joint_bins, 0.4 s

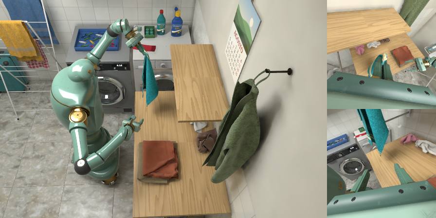R joints 91 83 -81 130 136 -43 -28, 422 -185 1097, 31 83 -47, 94 -35 0, 70. L joints 140 36 -75 90 136 -101 61, 487 110 1411, 61 -42 -67, -57 -82 0, 3. Torso joints 307. Base. Camera 500 -1130 2450, 6 60 -80, 100 -6 3

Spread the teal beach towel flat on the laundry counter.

128 128 128 128 128 128 128 162 128 128 128 128 128 128 128 0 128 128 128 128
